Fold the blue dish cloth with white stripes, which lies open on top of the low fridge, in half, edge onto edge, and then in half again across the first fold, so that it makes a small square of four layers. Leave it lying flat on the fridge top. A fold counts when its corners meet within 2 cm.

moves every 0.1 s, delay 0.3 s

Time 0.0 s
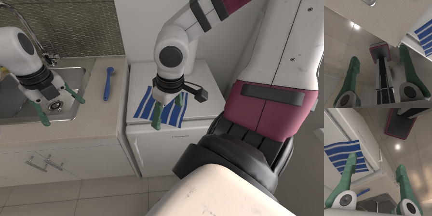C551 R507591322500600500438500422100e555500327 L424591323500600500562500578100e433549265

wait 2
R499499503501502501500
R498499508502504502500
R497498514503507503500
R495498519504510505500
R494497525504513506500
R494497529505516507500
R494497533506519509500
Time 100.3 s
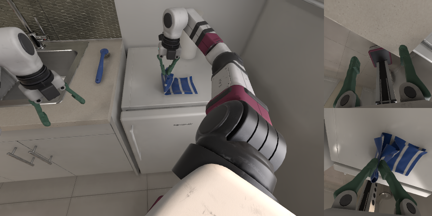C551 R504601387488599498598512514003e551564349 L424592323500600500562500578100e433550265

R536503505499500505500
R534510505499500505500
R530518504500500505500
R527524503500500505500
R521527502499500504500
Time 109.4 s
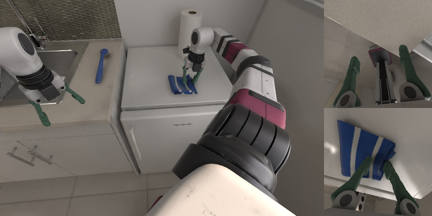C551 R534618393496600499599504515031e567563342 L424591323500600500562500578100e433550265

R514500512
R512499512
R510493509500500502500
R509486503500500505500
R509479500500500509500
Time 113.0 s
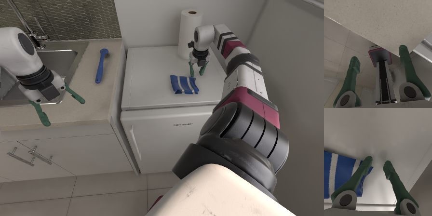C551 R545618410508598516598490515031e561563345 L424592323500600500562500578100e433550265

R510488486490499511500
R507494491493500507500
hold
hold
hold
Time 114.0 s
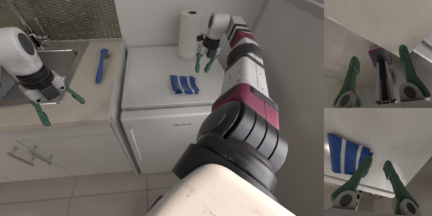C551 R549609405492600499599508514031e560556347 L424592323500600500562500578100e433550265

R503479491501500498540
R504480490500500498540
R504481488499500498540
R503483487499500498540
R503483486500500498540
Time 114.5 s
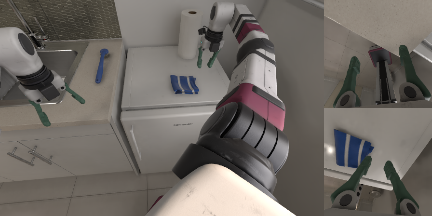C551 R550599403496600500599504514038e564552345 L424592323500600500562500578100e433550265

R504483485498500498540
R504485485497500497532
R502491491
hold
R500500500499500500500
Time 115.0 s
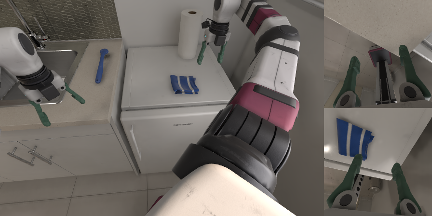C551 R553590395500600499599500514082e571543341 L424591323500600500562500578100e433549265

hold
hold
hold
hold
hold
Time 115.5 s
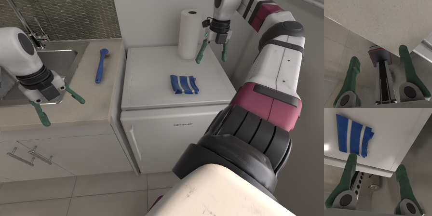C551 R553588394502600497599499514100e572540340 L424592323500600500562500578100e433550265

hold
hold
hold
hold
hold
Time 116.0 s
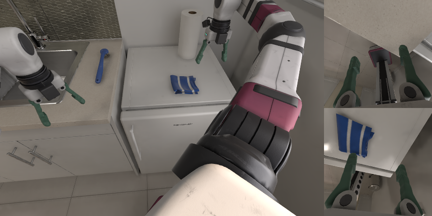C551 R553588394502600497599499514100e572541340 L424592323500600500562500578100e433550265

hold
hold
hold
hold
hold
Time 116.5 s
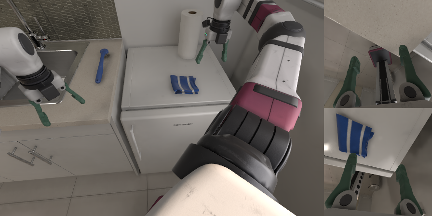C551 R553588394502600497599499514100e572541340 L424592323500600500562500578100e433550265

done
